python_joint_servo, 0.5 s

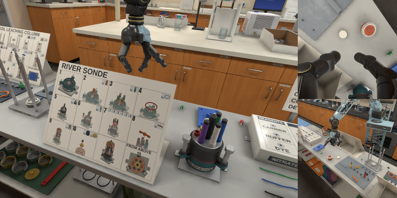R joints 12 43 -18 95 18 45 24, 711 -294 208, 0 0 -100, 48 -88 0, 28, tips 0 -27 176, 30 124 157, 0 25 178, -30 125 157. Torso joints 605. Base. Camera 3 -413 480, 86 6 -51, 11 -99 6
arm.servo_j([0.203, 0.750, -0.314, 1.655, 0.306, 0.780, 0.417])
arm.gripper.move(0.028)
arm.move_thumb(0.000, -0.027, 0.176)
arm.move_index(0.030, 0.124, 0.157)
arm.move_middle(0.000, 0.025, 0.178)
arm.move_ring(-0.030, 0.125, 0.157)
torso.move(0.605)
base.move(0.000, 0.000, 0.000)

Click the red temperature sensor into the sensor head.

arm.servo_j([0.047, 0.755, -0.290, 1.676, 0.289, 0.749, 0.462])
arm.move_middle(0.000, 0.025, 0.179)
